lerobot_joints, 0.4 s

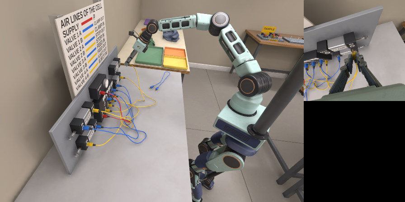R joints 24 55 61 73 -48 46 1, 741 161 203, 43 29 -85, 56 -83 0, 14. Torso joints 389. Base. Camera 3 850 692, 46 -63 -62, -76 -64 8
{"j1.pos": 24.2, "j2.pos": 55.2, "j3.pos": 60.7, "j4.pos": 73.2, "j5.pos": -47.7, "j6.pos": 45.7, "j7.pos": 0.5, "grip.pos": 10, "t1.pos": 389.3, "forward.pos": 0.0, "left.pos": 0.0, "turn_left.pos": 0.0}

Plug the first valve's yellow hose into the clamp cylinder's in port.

{"j1.pos": 21.4, "j2.pos": 57.1, "j3.pos": 60.0, "j4.pos": 68.8, "j5.pos": -47.7, "j6.pos": 46.9, "j7.pos": -0.4, "grip.pos": 0, "t1.pos": 389.3, "forward.pos": 0.0, "left.pos": 0.0, "turn_left.pos": 0.0}
